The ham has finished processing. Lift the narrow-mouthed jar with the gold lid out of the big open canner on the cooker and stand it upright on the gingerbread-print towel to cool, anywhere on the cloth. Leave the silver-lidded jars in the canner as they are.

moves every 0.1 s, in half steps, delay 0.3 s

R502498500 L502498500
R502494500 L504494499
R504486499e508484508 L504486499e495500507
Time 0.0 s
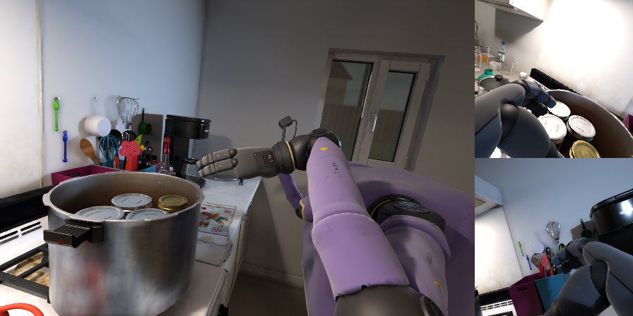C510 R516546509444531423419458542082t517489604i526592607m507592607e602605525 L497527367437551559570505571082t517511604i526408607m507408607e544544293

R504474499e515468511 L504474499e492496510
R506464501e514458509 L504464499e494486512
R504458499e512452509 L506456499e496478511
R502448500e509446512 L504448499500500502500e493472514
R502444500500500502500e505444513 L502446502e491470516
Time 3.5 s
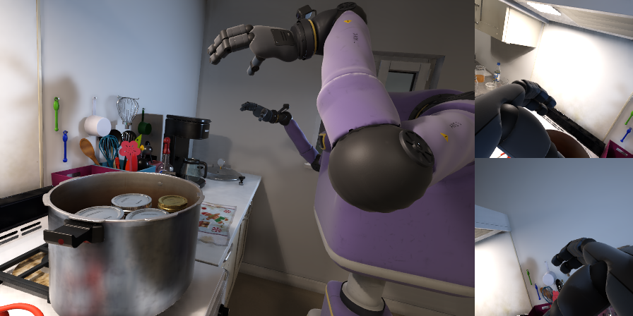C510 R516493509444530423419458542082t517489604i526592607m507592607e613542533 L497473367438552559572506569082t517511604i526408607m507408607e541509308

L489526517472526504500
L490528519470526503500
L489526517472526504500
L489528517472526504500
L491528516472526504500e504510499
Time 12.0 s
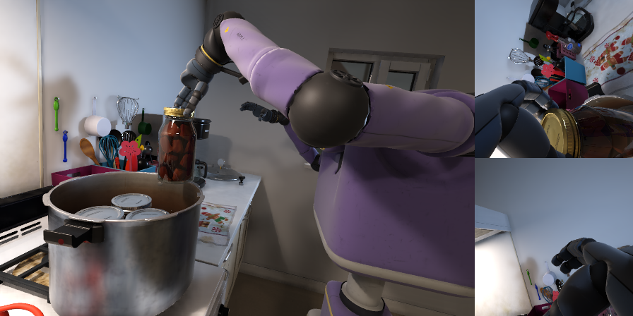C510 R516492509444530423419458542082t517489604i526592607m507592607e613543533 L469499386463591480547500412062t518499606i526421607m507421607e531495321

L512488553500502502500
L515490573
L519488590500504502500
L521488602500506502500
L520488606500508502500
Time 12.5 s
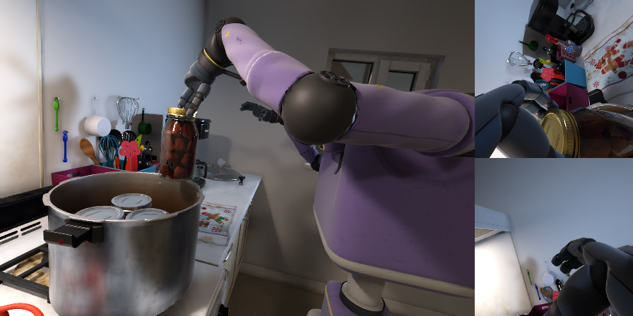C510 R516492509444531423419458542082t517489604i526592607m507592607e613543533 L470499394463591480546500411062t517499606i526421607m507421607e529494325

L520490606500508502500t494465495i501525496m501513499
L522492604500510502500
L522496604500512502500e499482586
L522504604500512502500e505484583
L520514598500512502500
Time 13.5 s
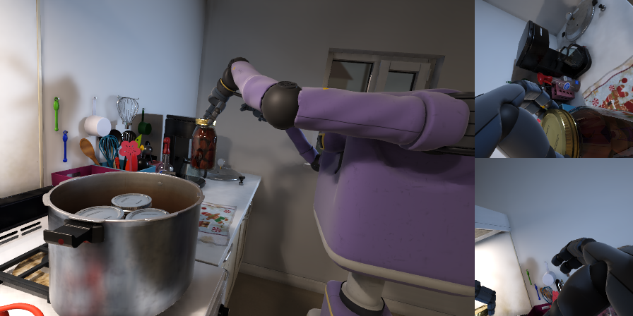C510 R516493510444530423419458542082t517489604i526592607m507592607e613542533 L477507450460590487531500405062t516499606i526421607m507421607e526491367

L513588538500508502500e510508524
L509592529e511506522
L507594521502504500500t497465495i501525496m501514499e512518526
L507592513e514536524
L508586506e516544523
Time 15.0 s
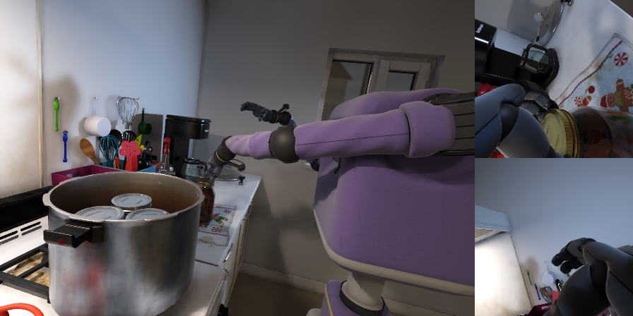C510 R516493509444530423419458542082t517489604i526592607m507592607e613542533 L479567470458590491522500402062t516499606i526421607m507421607e536512387

Le504506509
hold
Lt499464495m501513499
hold
L503508493t499473498i500519498m501510499
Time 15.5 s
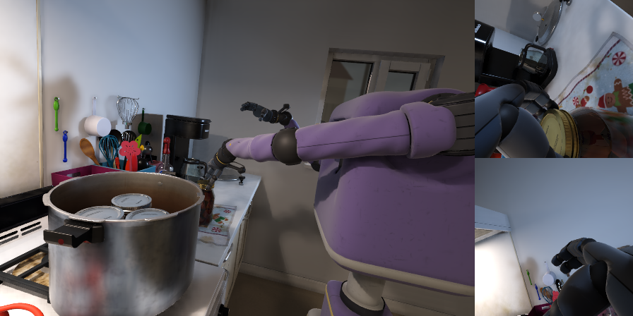C510 R516493509444530423419458542082t517489604i526592607m507592607e613542533 L479568470458590491522501402062t515499606i526421607m507421607e537513388

L503506493t499491500i500506500m500503500
L503504493t500501500i500499500m500499500
L501502494t500503500i500497500m500497500
L503498493t500505500i500495500m500495500
L503488493t501512498i500490500m500488500
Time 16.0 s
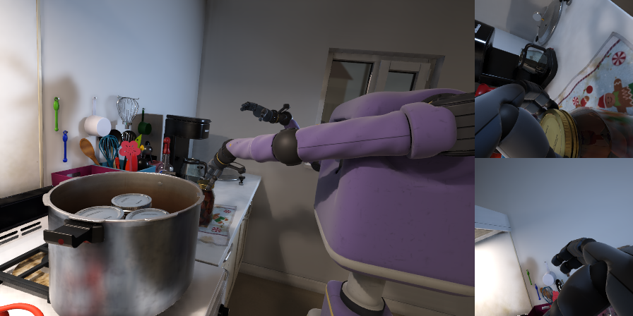C510 R516493509444530423419458542082t517489604i526592607m507592607e613542533 L479568470458590491522501402064t515500605i526420607m507420607e538513389

L505472495t501510498i500491500m500488499
L507448494t501506499m500493500e483470488
L512430491t501501500m500498500
L531422483
L552422476
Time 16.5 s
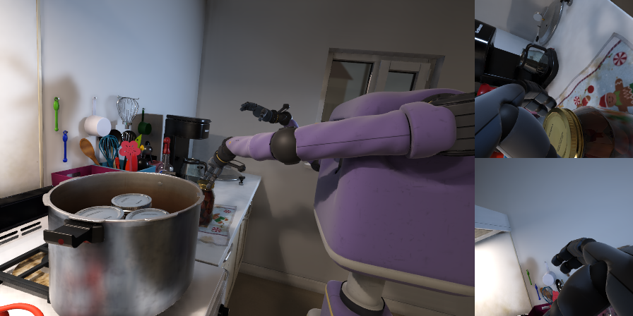C510 R516493509444530423419458542082t517489604i526592607m507592607e613542533 L479565470458590491522500402082t516511604i526409607m507409607e537513387

L568428472
L573440471
L562456476
L545470482e492482481
L524482488
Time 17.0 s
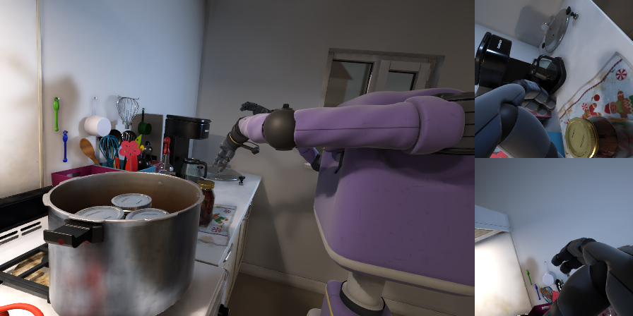C510 R516493509444530423419458542082t517489604i526592607m507592607e613542533 L491546465458590491522501402082t517512604i526408607m507408607e529503375

hold
L503498497
hold
hold
hold
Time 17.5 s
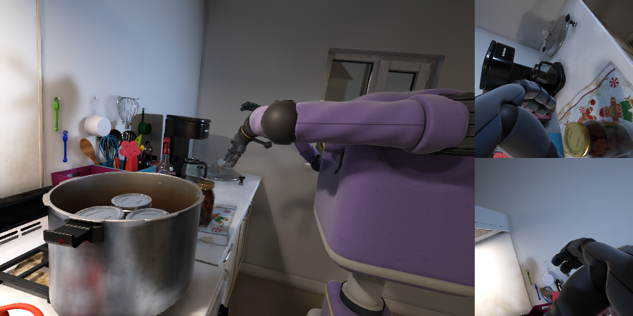C510 R516493509444530423419458542082t517489604i526592607m507592607e613542533 L499541462458590491522500402082t517512604i526408607m507408607e527500369

hold
hold
hold
hold
hold
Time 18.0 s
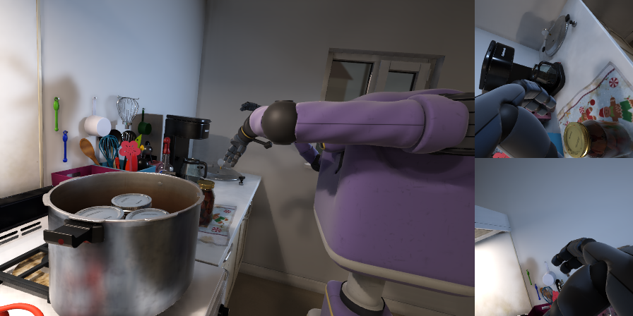C510 R516493509444530423419458542082t517489604i526592607m507592607e613542533 L499541462458590491522500402082t517512604i526408607m507408607e527500369

hold
hold
hold
hold
hold
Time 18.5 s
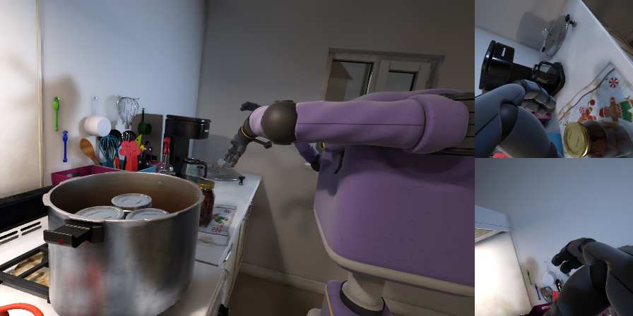C510 R516493509444530423419458542082t517489604i526592607m507592607e613542533 L499541462458590491522500402082t517512604i526408607m507408607e527500369

hold
hold
hold
hold
hold
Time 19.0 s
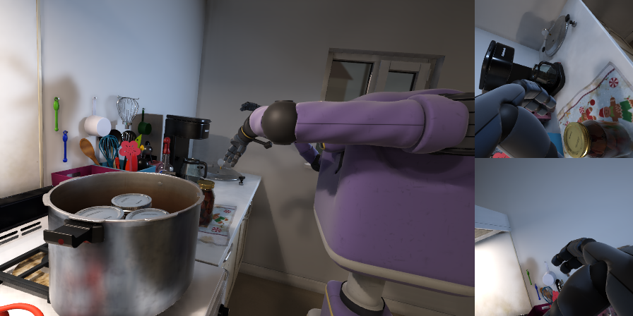C510 R516493509444530423419458542082t517489604i526592607m507592607e613542533 L499541462458590491522500402082t517512604i526408607m507408607e527500369

done
